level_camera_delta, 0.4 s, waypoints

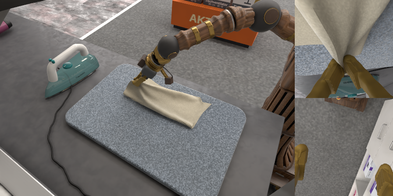R 479 381 898, 0 100 0, -54 0 -84, 100. L -58 538 567, -54 83 14, -25 0 -97, 1. Camera 1532, -2 75 66, 100 3 0

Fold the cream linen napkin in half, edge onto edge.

R500500500500500500500 L500487496500500500499
